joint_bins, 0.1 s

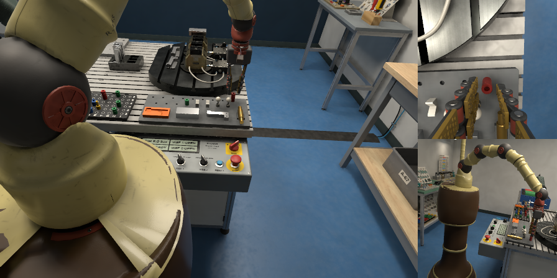R joints 39 50 24 57 0 48 -26, 606 -469 979, 0 0 -100, -23 -97 0, 28. Torso joints 410. Base. Camera -250 -154 1505, 72 -18 -67, -21 -98 4

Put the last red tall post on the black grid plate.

128 129 129 128 128 126 128 54 128 128 128 128
